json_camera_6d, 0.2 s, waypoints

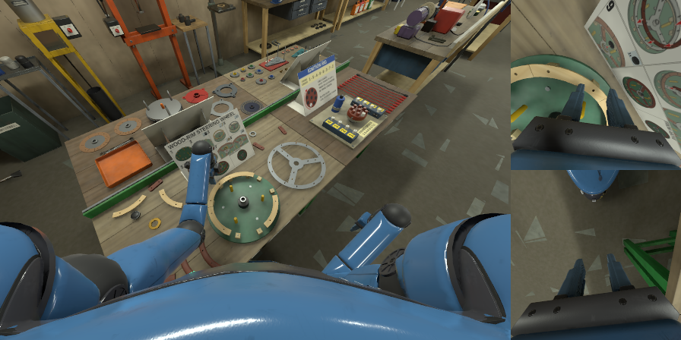R 437 266 719, 0 55 83, -65 -63 42, 40. L -211 41 866, 1 55 84, 6 -83 55, 40. Base. Camera 848, 0 -55 -83
{"right": {"position": [0.437, 0.266, 0.719], "rotation": [-0.758, 0.544, -0.358, -0.652, -0.631, 0.421], "gripper": 0.040}, "left": {"position": [-0.211, 0.041, 0.866], "rotation": [-0.998, -0.044, 0.038, 0.058, -0.835, 0.547], "gripper": 0.040}, "base": [0.000, 0.000, 0.000]}

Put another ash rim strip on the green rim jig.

{"right": {"position": [0.437, 0.266, 0.719], "rotation": [-0.758, 0.545, -0.358, -0.652, -0.631, 0.421], "gripper": 0.040}, "left": {"position": [-0.257, 0.062, 0.852], "rotation": [-0.988, -0.130, 0.089, 0.157, -0.823, 0.547], "gripper": 0.040}, "base": [0.000, 0.000, 0.000]}
